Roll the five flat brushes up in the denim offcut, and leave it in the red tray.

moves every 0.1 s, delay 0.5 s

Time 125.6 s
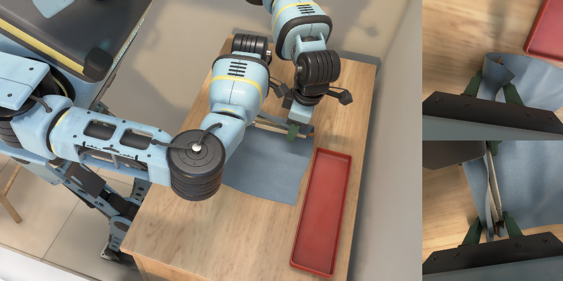C552 R517693415505600498465500406045e487640344 L544693405492600505464502407045e523632476

hold
hold
hold
hold
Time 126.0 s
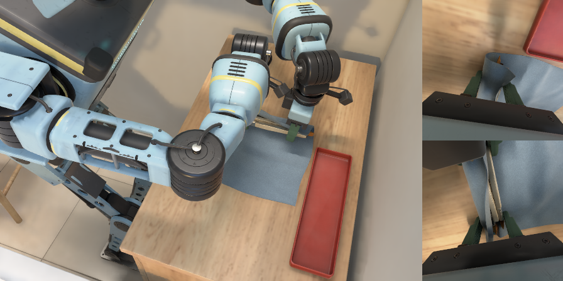C552 R517693415505600498465500406045e487640344 L544693405492600505464502407045e523632476

hold
hold
hold
hold
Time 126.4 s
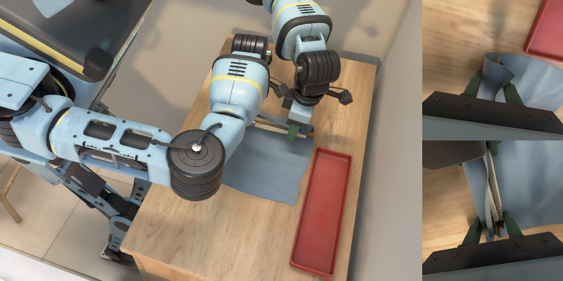C552 R517693415505600498465500406045e487640344 L544693405492600505464502407045e523632476

hold
hold
hold
hold
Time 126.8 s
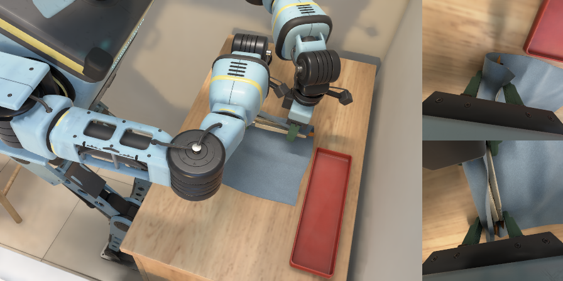C552 R517693415505600498465500406045e487640344 L544693405492600505464502407045e523632476

hold
hold
hold
hold
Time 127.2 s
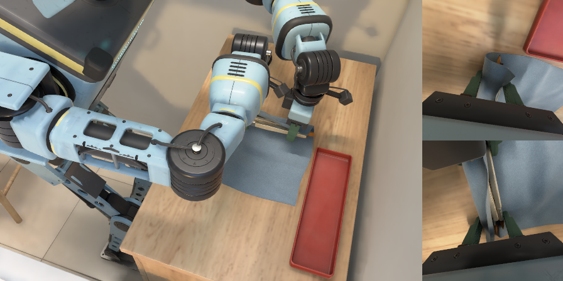C552 R517693415505600498465500406045e487640344 L544693405492600505464502407045e523632476

hold
hold
hold
hold
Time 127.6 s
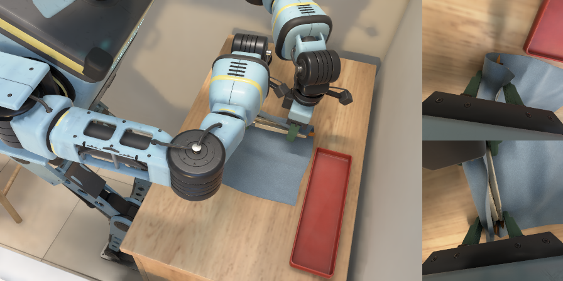C552 R517693415505600498465500406045e487640344 L544693405492600505464502407045e523632476

hold
hold
hold
hold
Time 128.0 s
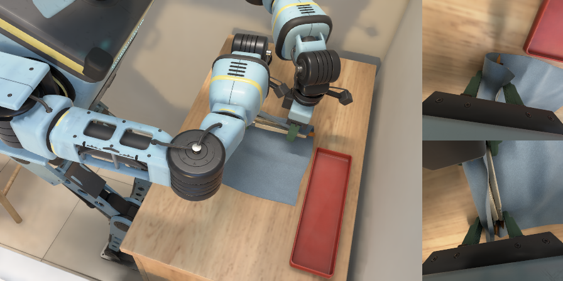C552 R517693415505600498465500406045e487640344 L544693405492600505464502407045e523632476

hold
hold
hold
hold
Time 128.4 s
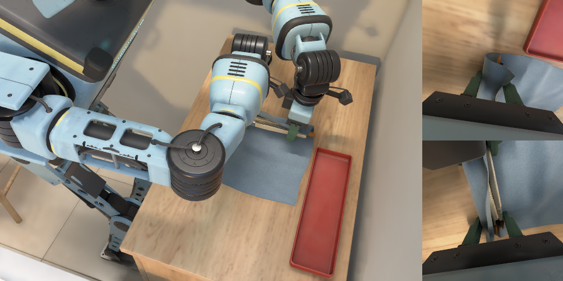C552 R517693415505600498465500406045e487640344 L544693405492600505464502407045e523632476

hold
hold
hold
hold
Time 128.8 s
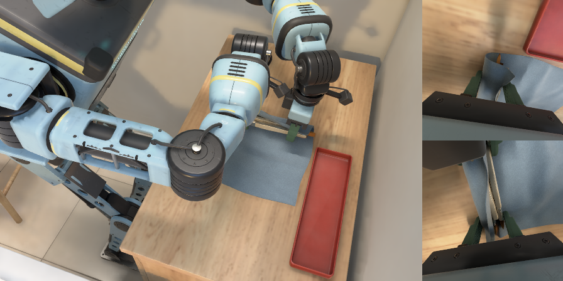C552 R517693415505600498465500406045e487640344 L544693405492600505464502407045e523632476

hold
hold
hold
hold
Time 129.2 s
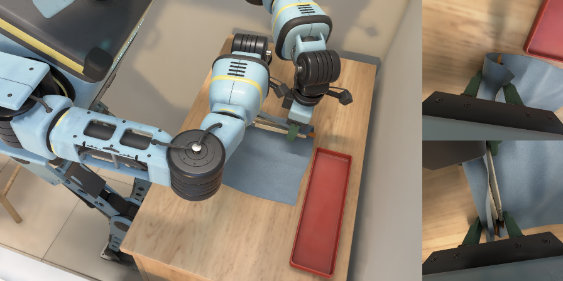C552 R517693415505600498465500406045e487640344 L544693405492600505464502407045e523632476

hold
hold
hold
hold
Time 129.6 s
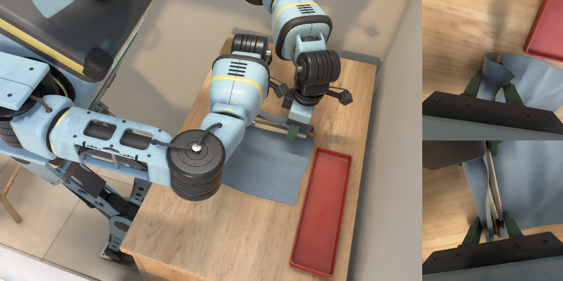C552 R517693415505600498465500406045e487640344 L544693405492600505464502407045e523632476

hold
hold
hold
hold
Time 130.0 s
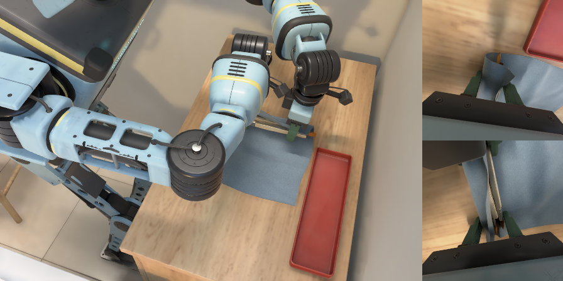C552 R517693415505600498465500406045e487640344 L544693405492600505464502407045e523632476

hold
hold
hold
R500501499500500500506 L500500499500500500505
